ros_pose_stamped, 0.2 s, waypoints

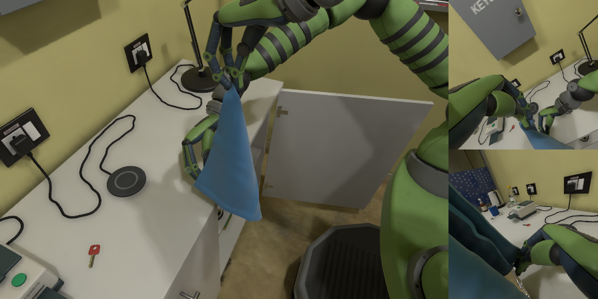R 605 196 875, -46 55 -69, 77 64 0, 0, tips 15 35 146, 24 44 145, 6 44 145. L 564 166 1131, 18 0 -98, -98 -1 -18, 0, tips 11 -30 146, 24 -40 143, 5 -46 145. Camera 412 539 1379, 29 -63 -72, -91 -41 0
right_pose: {position: {x: 0.6049, y: 0.1960, z: 0.8748}, orientation: {x: -0.389, y: -0.834, z: -0.165, w: 0.355}}
right_gripper: {position: 0.0000}
right_thumb: {thumb_x: 0.0151, thumb_y: 0.0350, thumb_z: 0.1456}
right_index: {index_x: 0.0240, index_y: 0.0441, index_z: 0.1450}
right_middle: {middle_x: 0.0061, middle_y: 0.0435, middle_z: 0.1445}
left_pose: {position: {x: 0.5638, y: 0.1658, z: 1.1314}, orientation: {x: -0.706, y: 0.702, z: -0.062, w: 0.062}}
left_gripper: {position: 0.0000}
left_thumb: {thumb_x: 0.0115, thumb_y: -0.0298, thumb_z: 0.1459}
left_index: {index_x: 0.0237, index_y: -0.0402, index_z: 0.1434}
left_middle: {middle_x: 0.0052, middle_y: -0.0463, middle_z: 0.1451}

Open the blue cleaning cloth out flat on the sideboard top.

right_pose: {position: {x: 0.6051, y: 0.1956, z: 0.8742}, orientation: {x: -0.391, y: -0.833, z: -0.166, w: 0.354}}
right_thumb: {thumb_x: 0.0150, thumb_y: 0.0390, thumb_z: 0.1447}
right_index: {index_x: 0.0230, index_y: 0.0405, index_z: 0.1439}
right_middle: {middle_x: 0.0060, middle_y: 0.0404, middle_z: 0.1436}
left_pose: {position: {x: 0.5636, y: 0.1660, z: 1.1317}, orientation: {x: -0.705, y: 0.704, z: -0.061, w: 0.062}}
left_thumb: {thumb_x: 0.0168, thumb_y: -0.0656, thumb_z: 0.1401}
left_index: {index_x: 0.0167, index_y: -0.0233, index_z: 0.1325}
left_middle: {middle_x: 0.0049, middle_y: -0.0326, middle_z: 0.1380}
